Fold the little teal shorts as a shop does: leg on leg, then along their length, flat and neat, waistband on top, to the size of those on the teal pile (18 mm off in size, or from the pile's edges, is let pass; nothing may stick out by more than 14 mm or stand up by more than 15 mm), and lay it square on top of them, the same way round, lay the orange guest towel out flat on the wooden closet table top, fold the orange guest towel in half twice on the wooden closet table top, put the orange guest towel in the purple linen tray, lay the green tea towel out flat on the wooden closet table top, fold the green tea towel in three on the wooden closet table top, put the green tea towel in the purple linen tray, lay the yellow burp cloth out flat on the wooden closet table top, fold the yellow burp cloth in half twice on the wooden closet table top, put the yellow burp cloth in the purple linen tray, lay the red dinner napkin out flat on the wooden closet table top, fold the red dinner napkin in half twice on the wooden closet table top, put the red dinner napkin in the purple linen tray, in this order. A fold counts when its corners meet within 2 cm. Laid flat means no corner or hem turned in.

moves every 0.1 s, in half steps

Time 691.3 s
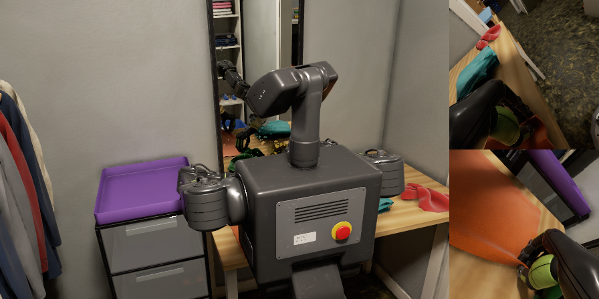C523 R542692577493599510402495482001t516541622i521558625m504558624r488556622l473558609e580625510 L565692491498600500403498475003t515471623i521453625m504452624r487452622l472451609e468629484

Ri500493498m500497499r500498500 Lt504466486i498519490m501508495
R501502494e517506500 Lm501508496
R499498496e528508502 L496500498m501509496
R499492496l500499500 L496494498m499510495
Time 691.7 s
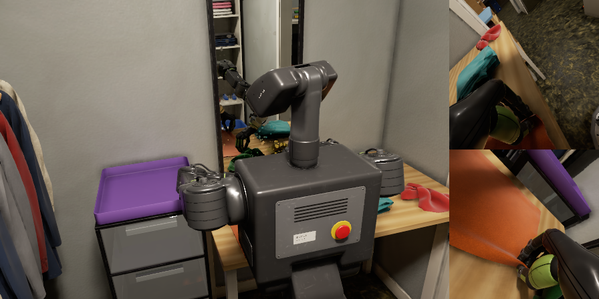C523 R541692577493599510402495482001t516541622i521558625m504556624r488554622l473557609e583626510 L565692491498600500403498475001t515468623i521452625m505452625r487452622l472451609e467629484

R496486495t501510496i499492497 L493486498t504468486
R495478494r500499500 L492478496
R494472492 L494474495m497510495
R494466492 L494470495
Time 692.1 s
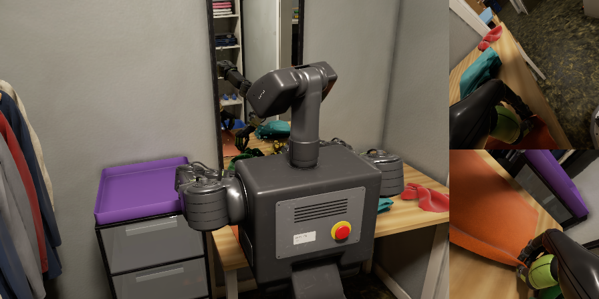C523 R541688577493599510402495482001t516542622i521558625m504556624r488554622l473556609e590626511 L564688491498600499403498475001t516467623i521452625m508452625r487452622l472451609e466627484

R494466492 L492468496
R494472495 L492472496
R495482496 L495482496
Lm498511494
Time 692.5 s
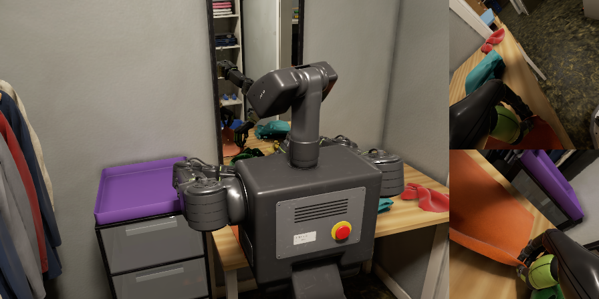C523 R540683576493599510402495482001t516542622i521558625m504556624r488553622l473556609e593624511 L562683490498600500403498475001t516468623i521452625m508452626r487452622l472451609e464624484

hold
R499496496 Lt504467486
hold
hold
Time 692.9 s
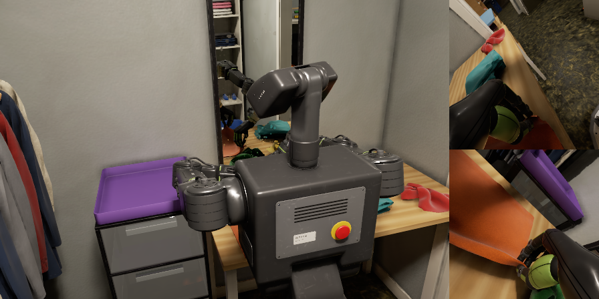C523 R540683576493599510402495482001t516542622i521558625m504556624r488553622l473556609e593624511 L562683490498600499403498475000t515467623i521451625m502453626r487452622l472451609e464624484

Lt504467485
R498496497 L498496497e498492501
R494488495 L495486496e494486502
R487478492503498500500 L492472496e491482501
R482470489506498501500 L485458493502500499500e480476500
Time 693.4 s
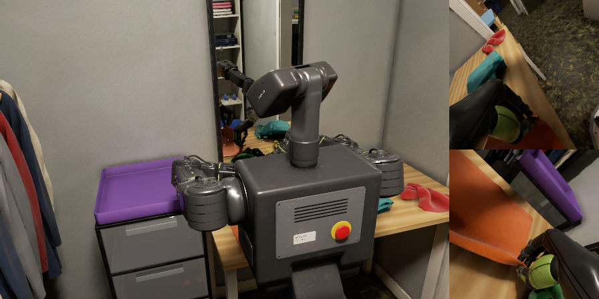C523 R538681576493599510402495481001t516542622i521558625m504556624r488553622l473556609e594623511 L562680490498600499403498475000t515467623i521451625m502453626r487452622l472451609e463621485

R477464485507500502500 L479448491500502497500e473468497
R473466483507500502500 L473452490
R468468484508498501500 L467458492502502499500
R467476485507498500500 L465468489500502497500
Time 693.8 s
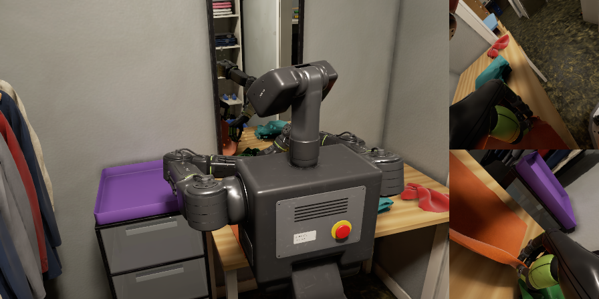C523 R533674574492598515402495480001t516542622i521558625m504556624r488553622l473556609e599621511 L556670489500600500403500476000t515467623i521451625m502453626r487452622l472451609e457615483

R462480486507500500500 L461472487501500494500
R457482485508500501500 L454478484501500494500
R457482485510500500500 L447482485501500494500
R457486485510500500500 L444486484501500494500
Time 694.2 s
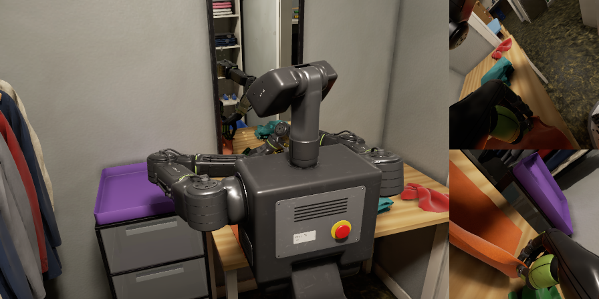C523 R524671571492597521402496480001t516542622i521558625m504556624r488553622l473556609e599620512 L547666486504600501403504476000t515467623i521451625m502453626r487452622l472451609e446613478

R455490483508500501500 L445490483501500494500
R458496483508500501500 L448494483501500494500
R459500485509500499500 L449500485502500493500
R459506485509500499500 L449506485501500492500
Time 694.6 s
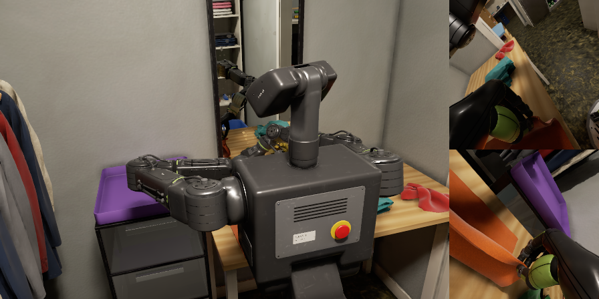C523 R514670568492596528402498480001t516542622i521558625m504556624r488553622l473556609e595621512 L534665483510599503403510476000t515467623i521451625m502453626r487452622l472451609e429614466

R461510487507500500500 L450512482501500492500
R463516487506500498500 L451516484501500492500
R465518486506500498500 L451520487501500492500e452502441
R469518485506500498500e478502501 L453524487503500490500
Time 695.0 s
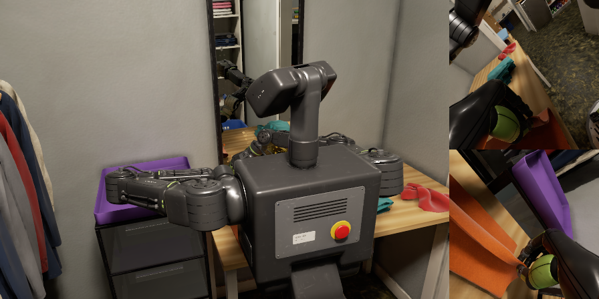C523 R507673566493594532402500480001t516542622i521558625m504556624r488553621l473556609e591622512 L525668480516599504404516477000t515467623i521450625m502453626r487452622l472451609e421615456

R472520486506500498500 L456526487503500490500
R475518489508500497500 L462532488502500489500
R476524488506500498500 L465538489502500489500
R483520490504500499500 L473536490503500490500
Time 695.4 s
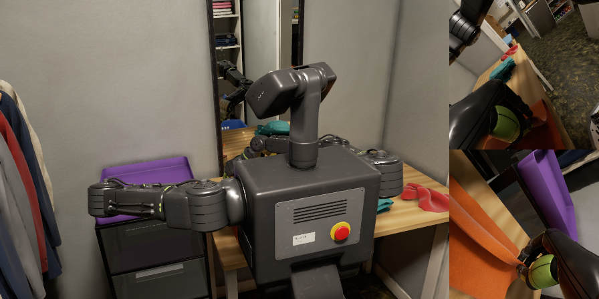C523 R501678564495593536402503480001t516541622i521558625m504556624r488553621l473556609e587623511 L516675478524597505406524477000t515467623i521450625m502453626r487452622l472451609e414618443

R491516491503500498500 L484526495502500493500
R499508496 L495512496
hold
L502500499
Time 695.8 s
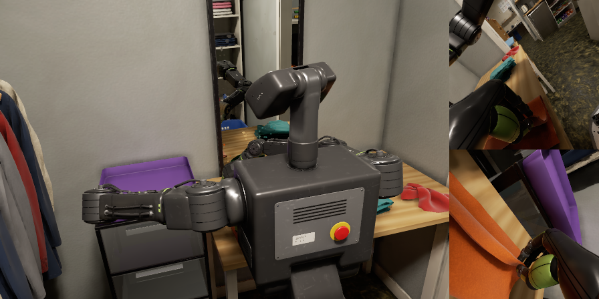C523 R499681563496593538402504480001t516541622i521558625m504556624r488553622l473556609e586624511 L513679477527596507407528477000t515467623i521450625m502453626r487452622l472451609e413619439

R502498499
hold
hold
L503498498
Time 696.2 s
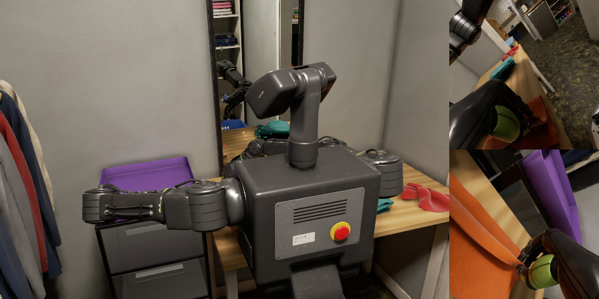C523 R499681563496593538402504480001t516541622i521558625m504556624r488553622l473556609e586624511 L513679477527596506407527477000t515467623i521450625m502453626r487452622l472451609e413619439

R504496499
hold
hold
R503498498
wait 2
L503496498
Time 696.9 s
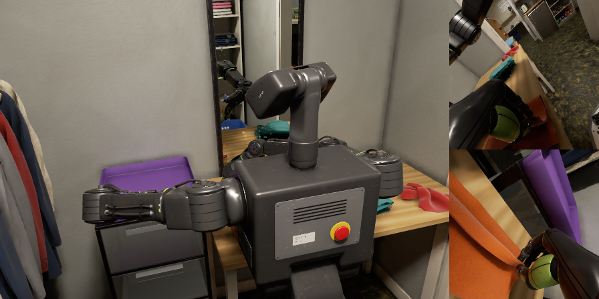C523 R499681563496593538402504480001t516541622i521558625m504556624r488553622l473556609e586624511 L513679477527596506407527477000t515467623i521450625m502453626r487452622l472451609e413619439

R506492501498500501500 L510490500
R511486502 L520484503501500502500
R521480505497500502500 L531478505501500504500
R528476504494500502500 L539472506499500506500
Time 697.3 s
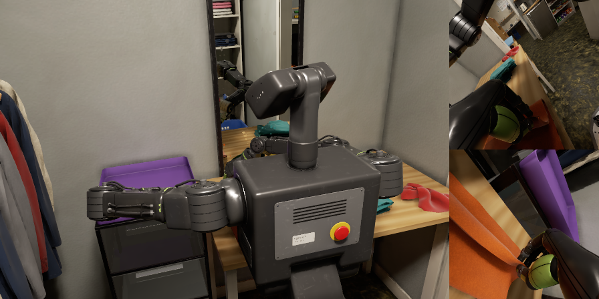C523 R502678564495593536402503480001t516541622i521558625m504556624r488553622l473556609e588623511 L518676478525597506406526477000t515467623i521450625m502453626r487452622l472451609e414619443

R531474505494500502500 L545472507498500507500
R532476506497500502500 L546472509499500506500
R535482507497500502500 L549476509499500506500
R537484510494500502500 L550478508499500506500e541494559
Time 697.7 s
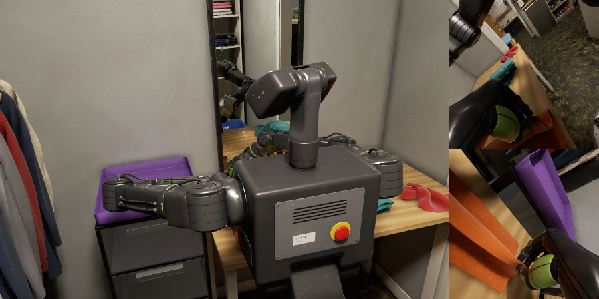C523 R509674566493594532402500480001t516541622i521558625m504556624r488553622l473556609e593622512 L527670480520598505405521477000t515467623i521450625m502453626r487452622l472451609e421620454

R540484510492500503500 L557480510499500506500e549494563
R544484510494500502500 L561484512499500508500
R540488508494500502500m500498499 L554486510499500508500
R528494504494500502500 L539490506499500506500
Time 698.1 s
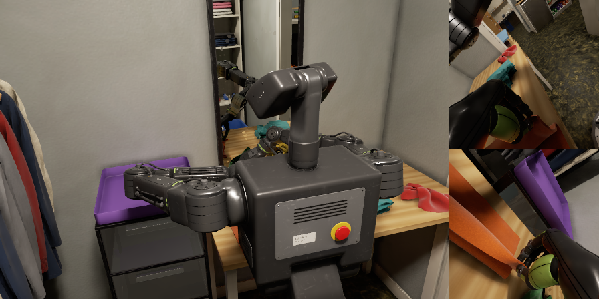C523 R517672568492596528402497480001t516542622i521558625m504556624r488553621l473556609e598622512 L539667483515599504404515477000t515467623i521451625m502453626r487452622l472451609e432619468

R507498500498500501500e500494500 L507496500500500500500
R485502493503500498500 L474500492502500493500
R469506491506500495500 L451504487503500490500
R462512488506500495500 L442508485503500490500
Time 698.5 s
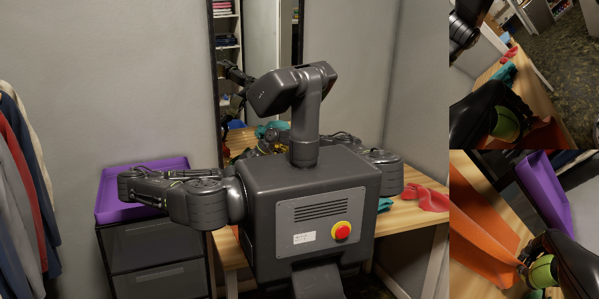C523 R513673567494595530402500480000t516542622i521558625m504556624r488553621l473556609e595621512 L531668482520598505405520477000t515467623i521450625m502453626r487452622l472451609e425619460

R463514487505500496500 L449514485503500490500
R471516487505500496500 L459522485501500492500
R473520487505500496500 L466530488501500494500
R475520489506500498500 L467536489501500494500
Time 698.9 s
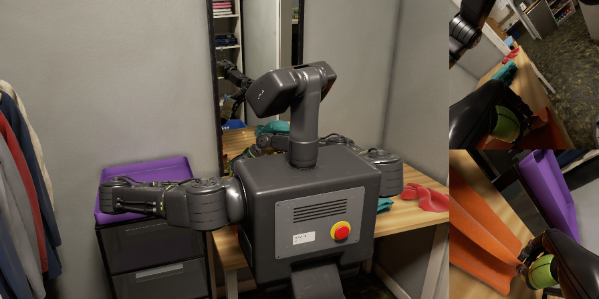C523 R507677565496594533402503480001t516542622i521558625m504556624r488553621l473556609e591622512 L524674479525597506406525477000t515467623i521450625m502453626r487452622l472451609e419620452

R473522490506500498500 L467538489501500492500
R474522492505500496500 L465536489501500492500
R473522490505500496500 L465534489501500492500
R476522491506500498500 L465532489501500492500
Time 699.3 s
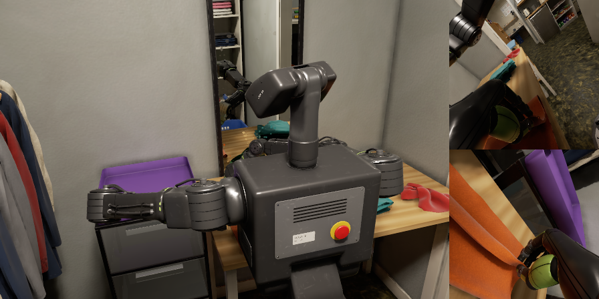C523 R501683564498593536402506480001t516541622i521558625m504556624r488553621l473556609e586624511 L516682477531595507408532478000t515467623i521450625m502453626r487452622l472451609e414621442

R477522492506500498500 L467534489504500492500
R481522494 L469532491504500492500
R484518495 L474526494502500493500
R488514494 L482518496
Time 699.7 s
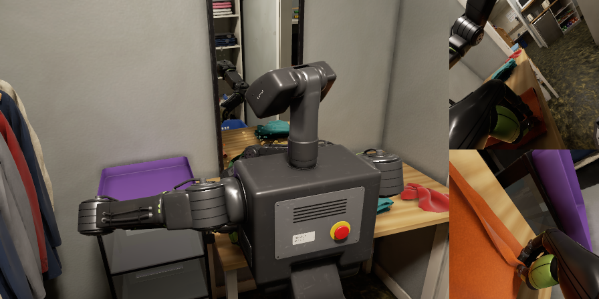C523 R496687563499592538402507480000t516541622i521558625m504556624r488553621l473556609e581627510 L510688476536593509410537478000t515467623i521450625m502453626r487452622l472451609e411624433

R495506496 L492510496
hold
L503498500500500500500
hold
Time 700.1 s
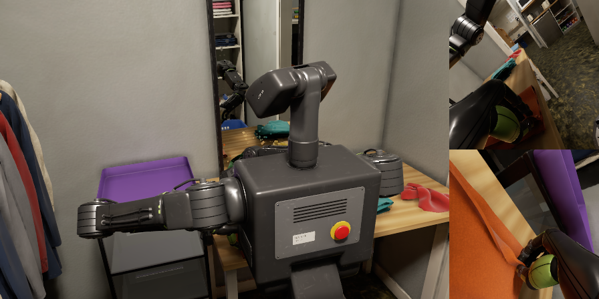C523 R496688563499592538402507480000t516541622i521558625m504556624r488553621l473556609e580627509 L509689476536593509410537478000t515467623i521450625m502453626r487452622l472451609e411625431

hold
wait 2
L504498499
L506498498
hold
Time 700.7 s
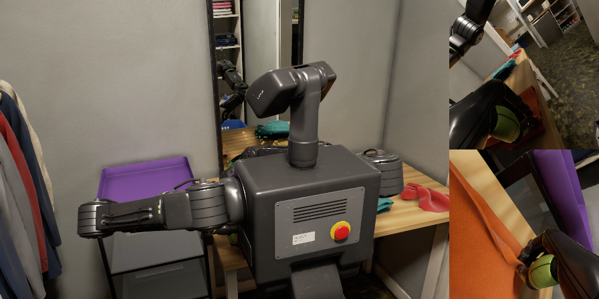C523 R496688563499592538402507480000t516541622i521558625m504556624r488553621l473556609e580627509 L509689476536593509410537478000t515467623i521450625m502453626r487452622l472451609e411625432

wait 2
Lt504468486
Lt503470488i498519491m503508495l500499500
Lt502481494i499508496m502502497r500496500l499496500
R502500499 Lt500492500i500495500m501494499r500493500l500494500
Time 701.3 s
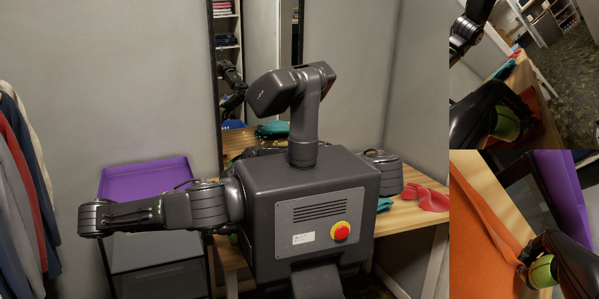C523 R496688563499592538402507480000t516541622i521558625m504556624r488553621l473556609e580627509 L509689476536593509410537478001t515465624i521448626m504450626r487451622l472448609e411625432

Lt500497501i500494500m499493499r500493500l500491500
Lt499498501i500496499m500494499r500494500l500495500
Ll500497500
Rt501508497i500493498m500499500r500501500 Lt500503500i500495499m500495500r500494500l500495500
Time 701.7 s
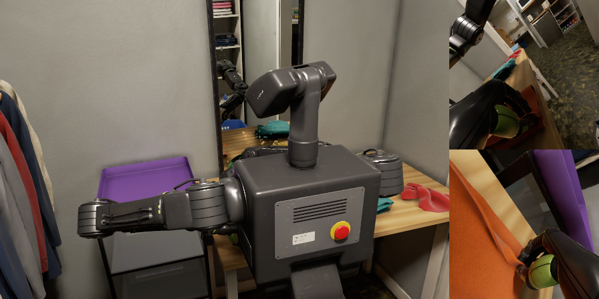C523 R496688563499592538402507480001t516541622i521558625m504556624r488553621l473556609e580627509 L509689476536593509410537478007t515463625i521442625m504442625r487443622l472441609e411625432

Rt500501500i500497499m500501500r500504500l500503500 Lt500502500i500499500m500499500r500498500l500497500
R500500497t499491502i500504500m500507501r500508500l500506500 Lt500508499i500494500m500494500r500493500l500493500
Rt499491502m500505501r500506500l500507500 L502498499t500503499i500498500m500498500r500497500l500497500
R499502498t499485502i500509501m500509501r500509500l500507500 Lt500507500i500494500m500493500r500493500l500493500
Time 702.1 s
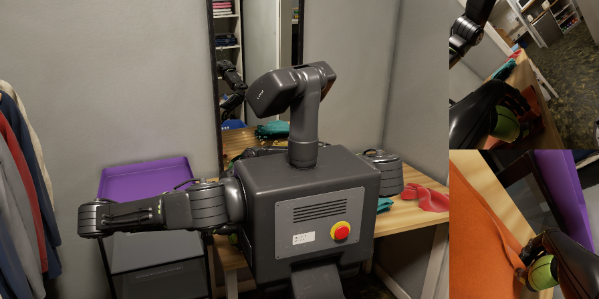C523 R496689563499592538402507480012t515534624i521561625m504561625r488560621l473562609e579628509 L509689476536593509410537478016t515468624i521438625m504438625r487437622l473435609e411625432

R499500498t500491501i500506501r500507500l500508500 L499498498
R492500496t500495500m500504500 L498496497
R484500492 L496492498
R476500491 L495490496
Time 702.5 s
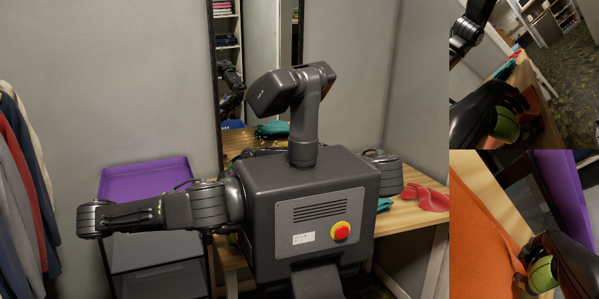C523 R493689562499592538402507480024t515527624i521566626m504566625r488567621l473569609e577628509 L508688476536593509410537478024t515473624i521434625m504433625r487433622l473431609e411624431

R474498492 L494490495
R475498493 L494490495
R477498492 L492490496500500503500
R478498494 L492490496e496484498
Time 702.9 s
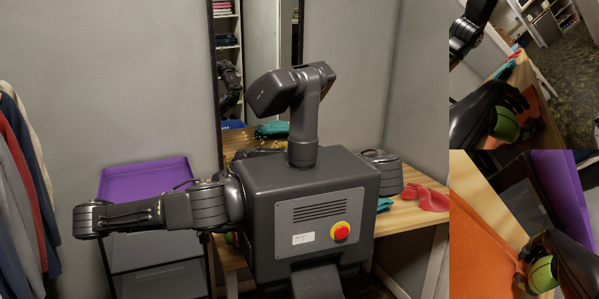C523 R487690561499592538402507480025t515527624i521566626m504566625r488567621l473569609e571628507 L506686475535593509410537478024t515473624i521434625m504433625r487433622l473431609e410623428

R479496495 L493490498500500503500e496484501
R482494493t500501500e476492495 L496486498499500506500e497488500
R490492493 L498484497499500506500e498488501
R497478492500500503500 L500474500499500508500
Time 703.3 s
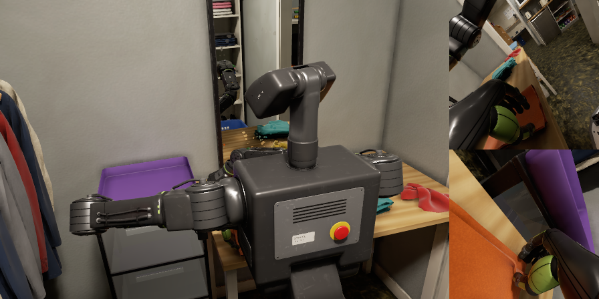C523 R483689560499592538402507480024t515527624i521566626m504566625r488567621l473569609e567627506 L504684475532594508408533478024t515473624i521434625m504433625r487433622l473431609e409620428

R503462490 L501464502498500511500
R504444492499500506500 L506456501497500512500
R506442491499502506500t500499500i500501500m500501500r500502500l500501500 L506458501497500512500i500499500r500499500
R512448493498506507500t500498500 L507464502497498512500t500502500i500498500m500499500r500498500l500499500
